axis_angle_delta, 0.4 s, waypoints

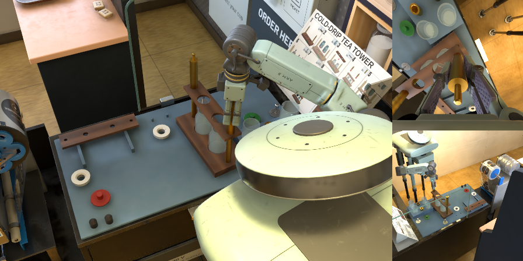R 537 -149 242, 1 1 -100, -78 63 0, 24. Base. Camera -127 382 1111, 57 -35 -74, -53 -85 0

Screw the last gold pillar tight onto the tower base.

position: 0.0 0.0 0.0; gripper: 3.9
base: 0.0 0.0 0.0
